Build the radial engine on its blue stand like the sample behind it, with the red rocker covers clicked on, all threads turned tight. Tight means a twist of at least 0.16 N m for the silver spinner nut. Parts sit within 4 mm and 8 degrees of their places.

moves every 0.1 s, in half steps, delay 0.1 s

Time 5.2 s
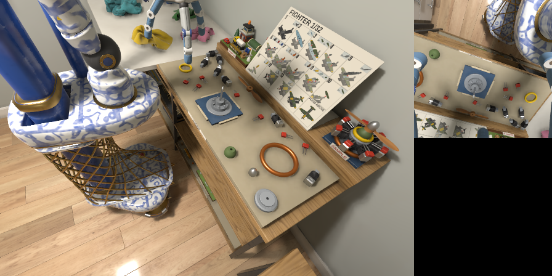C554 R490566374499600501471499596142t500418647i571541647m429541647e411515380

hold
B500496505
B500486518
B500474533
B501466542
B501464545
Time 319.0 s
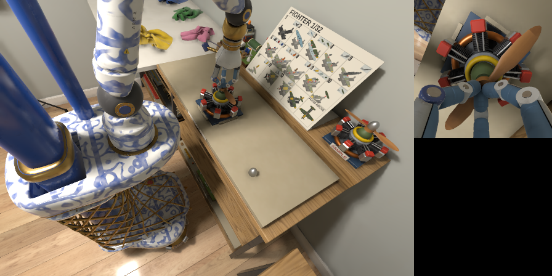C554 R528619401499600500588501548000t500488644i506504642m495500641e473514361

R508534503
R508540503
hold
hold
R508530503
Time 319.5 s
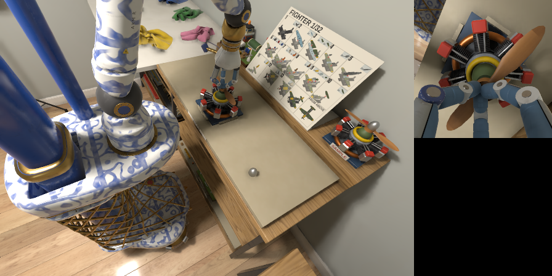C554 R528620401499600500588501548000t500489643i505502641m495499641e473514361

R506518502
R504508502
R504498500
R504490500
R504486502t500507497
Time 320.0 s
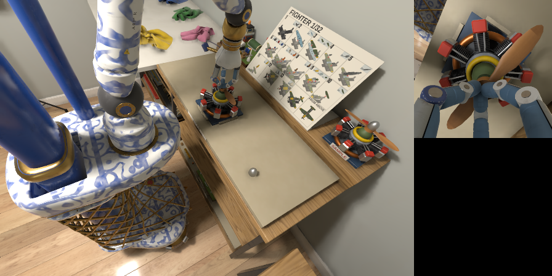C554 R528619401499600500588501548000t500489645i506503642m494500642e472514360

R504486502t500500498i501501499m500503500
R502492500t500488501i512507503m488509503
Rt500481502i519511504m481513504
Rt500483503m482512504
R500500500
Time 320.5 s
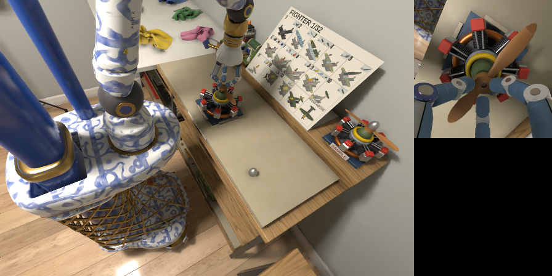C554 R528617401499600500588500548028t500476646i519511646m482510645e471514360

Rt500497500
Ri502501500
hold
R500502500500502500500
R500506500500514500500
R500512500500524500500
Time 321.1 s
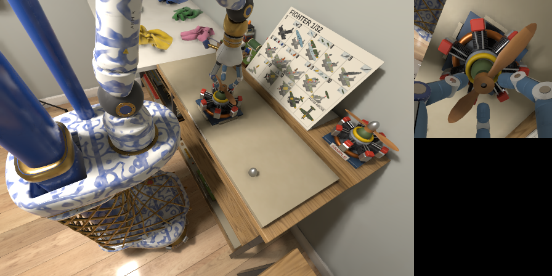C554 R528617401499600500589500546043t500470646i526515647m475515647e471514360

R500518500500518500500
R500522500500508500500
R500514500
hold
Rm499499500
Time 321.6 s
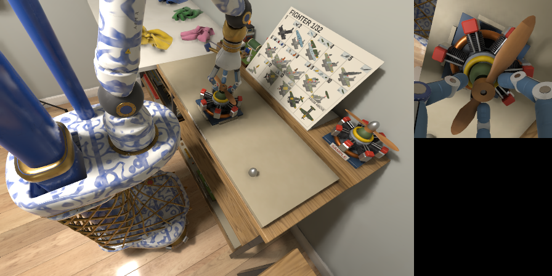C554 R528621401499600500593501536044t500470646i526515647m475516647e473514361

Rt500505500i495497500m504496500
R500502500t500511500i490494500m509493500
Rt500507500i495497500m505496500
Rt500504499i494496498m507495498
Rt500508496i488492494m512491494
Rt500513494i483489491m517488490
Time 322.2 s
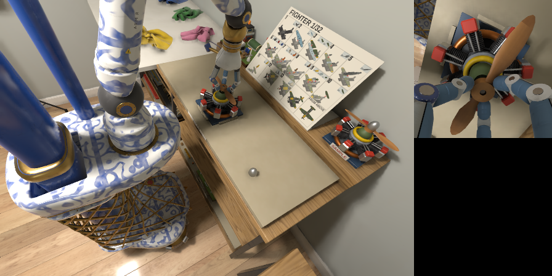C554 R529621401500600500593500536029t500478646i519512647m480513647e473514361

Ri485490492m516489491
Rm515489492
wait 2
R498500498500494500500t500516493i480487488m520486488
R498502498500490500500t500517492i479487487m522485487
R498502498502488500500i479486487
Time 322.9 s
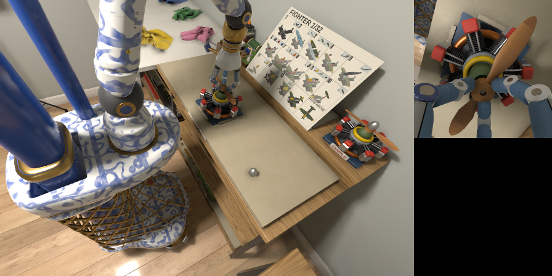C554 R529621401500600500592500539024t500481645i516511645m483512646e473514361

R498504498502488500500
R498506498500492500500
R498508498500496500500
hold
hold
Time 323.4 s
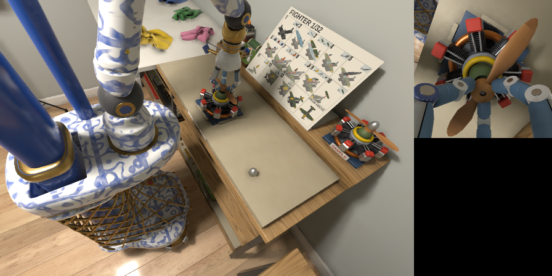C554 R529621401500600502589499545024t500481645i516511645m483512646e473514361

R500508498500496500500i480485487m523485486
R500508498502490500500t500517491i479484486
R500510498502488500500t500518491
R500512498502490500500
R498514500
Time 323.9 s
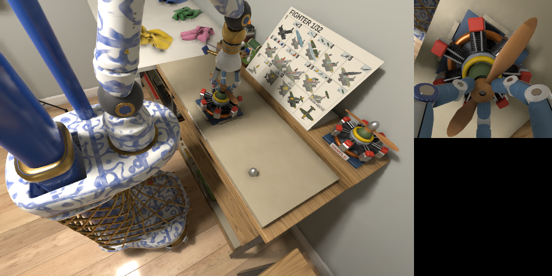C554 R529621401501600503586498550024t500480645i516511645m483511645e473514360

R498516500
hold
R500514498498498502500i478486487
hold
hold
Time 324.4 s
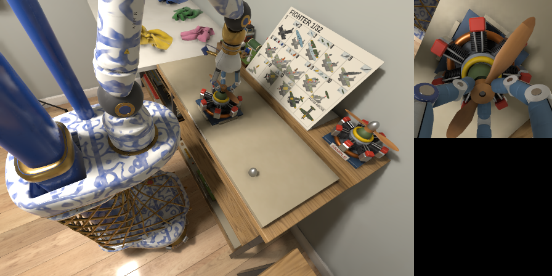C554 R529622401501600503586498552023t500480646i516510645m483512645e473514360

R498512498502504502500i478486486m523484485
R500510498504506502500
R500512498504508500500
R498512498504508500500
R498514500506508502500
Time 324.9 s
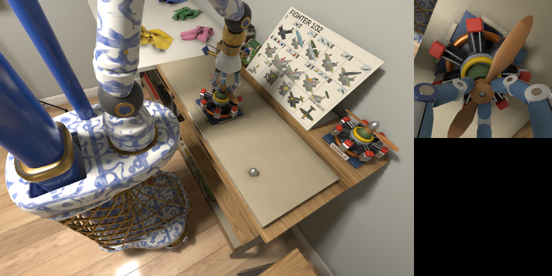C554 R529622401501600506588496548023t500480646i516510645m484512645e473514360

R500516500504508502500
R500518500502506500500
hold
hold
hold
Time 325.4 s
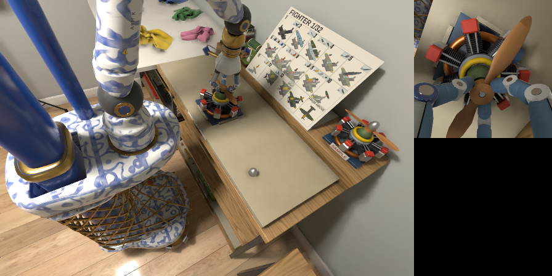C554 R529623401501600509590495543023t500479646i516510644m484512645e472514360

R498514500500514502500
R498514500500528502500
R498514500500534502500
R498514500500534500500
R498514500500534500500
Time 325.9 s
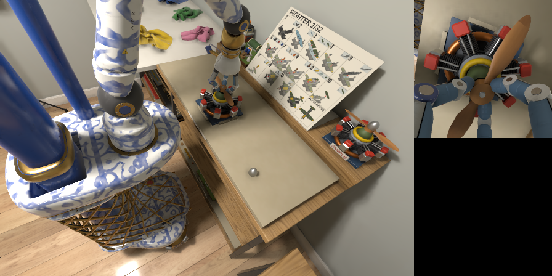C554 R529623401502600509597496524023t500479646i516509644m484512645e472514360

R498514500500530502500
R500514500498504502500
R498514500498478500500
R498514500500466500500
R500514500500462502500
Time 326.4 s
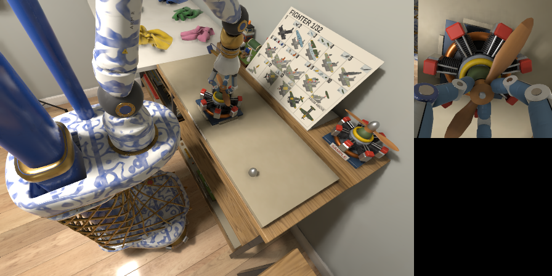C554 R529623401503600508598495517023t500480646i515510644m484511645e472514360

R500514498500460502500
R498514498500464502500
R498514500498476500500
hold
R498512500500498502500
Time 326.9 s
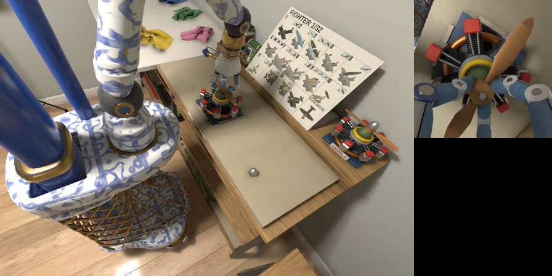C554 R529624402501600509588495547023t500479646i515510644m484511645e473514360

Rt500520490i478485486m524485485
hold
R500512498500502500500
R500512498500516500500
R498512500500530502500
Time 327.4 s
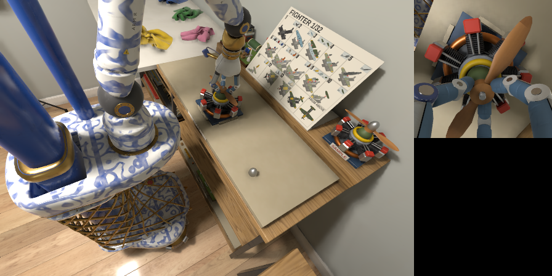C554 R529624401501600509589495545023t500479646i516509644m484512645e473514360

R498512500500536502500
R498514500498536500500
R498514500498536500500i476487486m521483486
R498514500500532502500
R498514500500506502500
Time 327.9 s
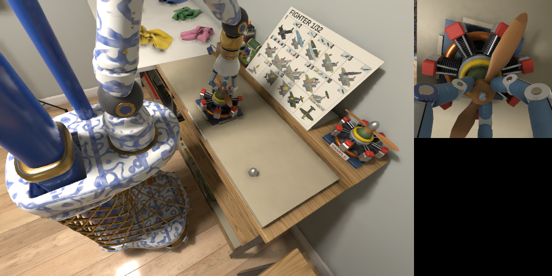C554 R529625401503600508599496514023t500480646i517509644m485513644e472514360

R498516500500480500500
R498516500500466500500
R498516500500462502500
R500518500498462502500
R500518500498464502500
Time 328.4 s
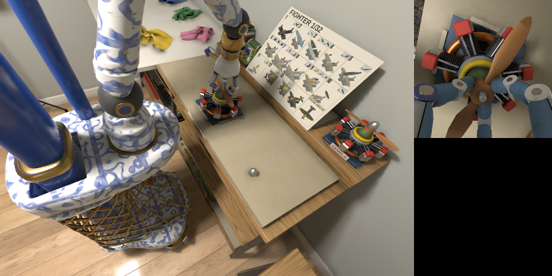C554 R529625401501600509594495535023t500480646i516510644m484512645e473514360

R498516500500476500500
hold
hold
R500508498t500518491i480487488m522486487
R498502498t500513494i486490493m516490492
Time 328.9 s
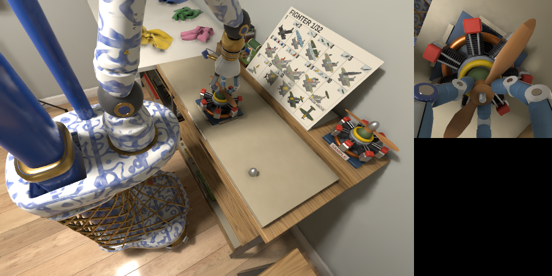C554 R529625402501600510588495548023t500480646i515510644m484511645e474514360

R498502500t500505498i495497498m506496498
Rt500499500i499500500m500499500
R500502500t500499500i501500500m499500500
Rt500498500i501500500
Ri502500499m499500499
Rt500494500i506502500m495502500
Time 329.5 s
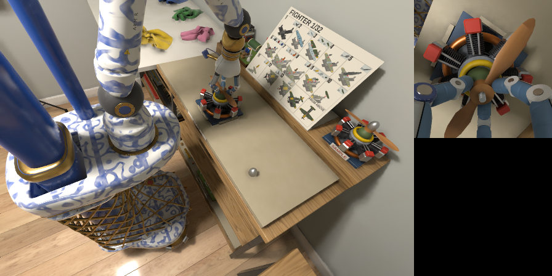C554 R529625402500600509588495548028t500477646i516512645m482513646e474514360

Rt500492500i510504501m491504500
Ri512504502m492503501
Ri511504502
Ri504501501
Ri500500501
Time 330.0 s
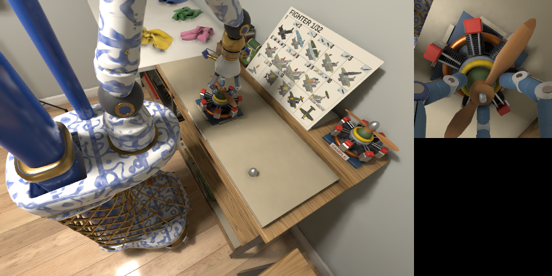C554 R529625401500600509588495548047t500469646i528516646m473516646e474514360

Ri498499500
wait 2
R500492500
R500482498t500502500i498499500m501499500
R500470496t500501500
R503462490500498500500t500504499i494496498m506496498
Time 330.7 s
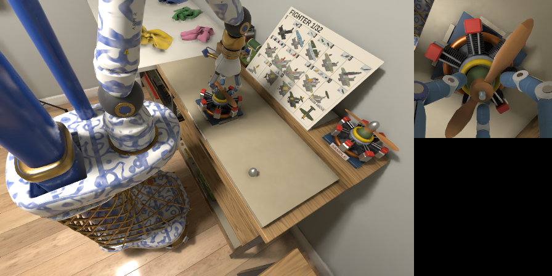C554 R529623401500600509588495548047t500469646i528516646m473516646e473514360

R511462465498496502500t500502500i497498500m502499500
R521470435498492500500t500503500i496497499m503498500
R528484414498488500500t500500501i500500501m499501501
R531500402496484500500t500502500i497499500m503499500
R533512398496480500500t500500501i501501501m499500501
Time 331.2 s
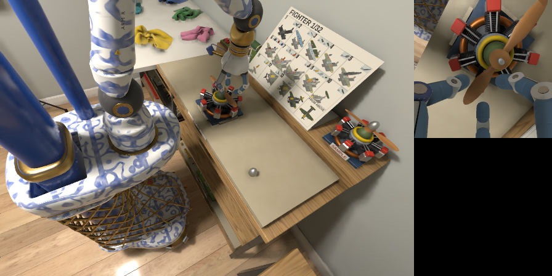C554 R533615389500600509585496553038t500473646i523513646m476514646e468513356

R534518396494478498500
R533524398494478498500t500499500
R531528400494476500500
R531532400494476500500
R531534402494478498500
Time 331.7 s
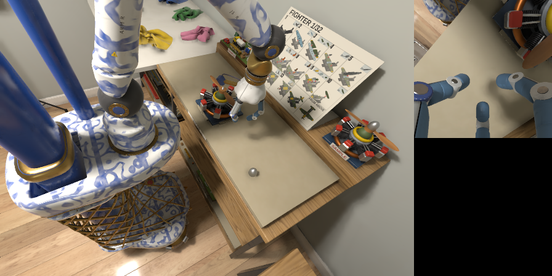C554 R542620361499600506572497569039t500472646i524514647m476513647e474514352

R531538404494480498500
R531542406494480500500
R530544412496484500500
R526546422496488500500
R518540443e538520471
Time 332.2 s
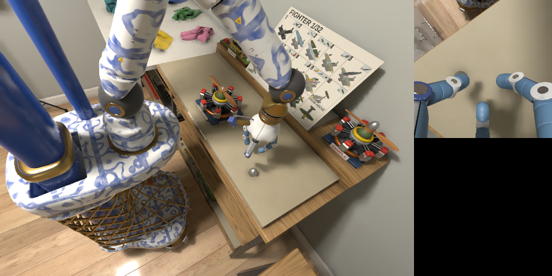C554 R550631335499600502558499582040t500472646i524514647m476513647e488519346

R513530465498496498500
R507516482
hold
hold
hold
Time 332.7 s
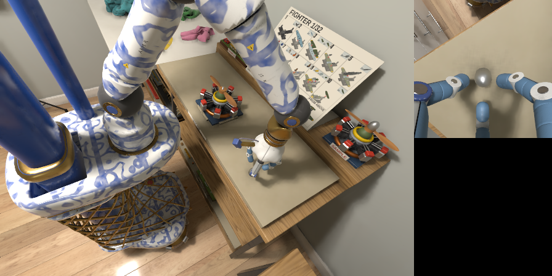C554 R553638326499600501554499584040t500472646i524514647m476513647e494522341

R500512500
R500524500
R500530500
R500532500
R500528502
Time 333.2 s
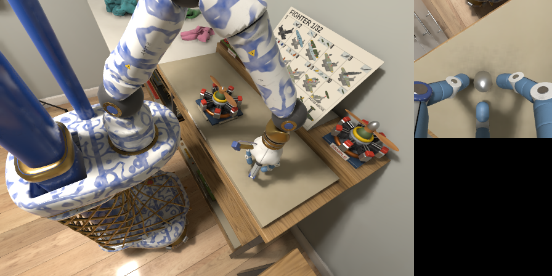C554 R554641326500600501554499584040t500472646i524514647m476513647e497524341

R500522500t500502500i498498500m503499500
R500512500t500508500i496497500m505498500
R500504500t500510500i495497500
R500502500t500504500i495498500m505497500
Rt500504500i495498500m505497500
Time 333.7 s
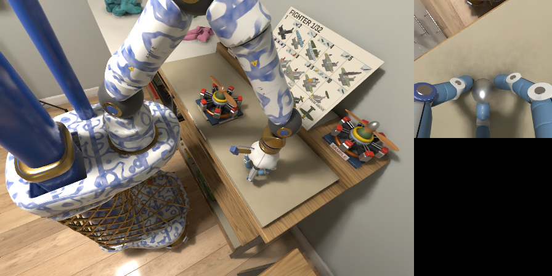C554 R554647326500600501555499584030t500479646i521512647m479512647e499525340

Ri496498500m505497500
Rt500502499i497498498m504498498
Rt500505497i492495495m509495495
Rt500509496i488493493m513493493
Rt500509496m512493494
